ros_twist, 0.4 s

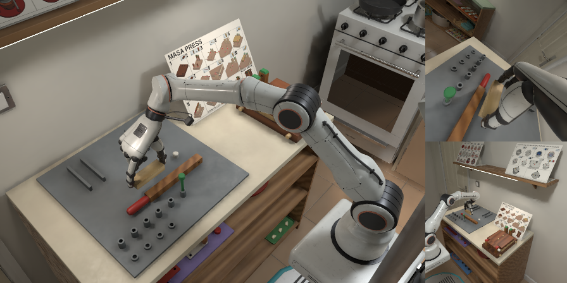R 676 332 95, 0 0 -100, -5 100 0, 80, tips 21 -2 177, 21 134 179, 9 64 89, -14 61 79, -31 60 72. Base. Camera -72 761 1070, 51 -50 -71, -70 -72 1

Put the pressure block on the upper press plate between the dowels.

twist: {linear: {x: -0.020, y: -0.093, z: 0.123}, angular: {x: -0.03, y: 0.02, z: -0.29}}
gripper: {position: 0.065}
thumb: {thumb_x: 0.000, thumb_y: 0.000, thumb_z: 0.000}
index: {index_x: 0.000, index_y: 0.000, index_z: 0.000}
middle: {middle_x: 0.000, middle_y: 0.000, middle_z: 0.000}
ring: {ring_x: 0.000, ring_y: 0.000, ring_z: 0.000}
little: {little_x: 0.000, little_y: 0.000, little_z: 0.000}
cmd_vel: {linear: {x: 0.000, y: 0.000}, angular: {z: 0.000}}
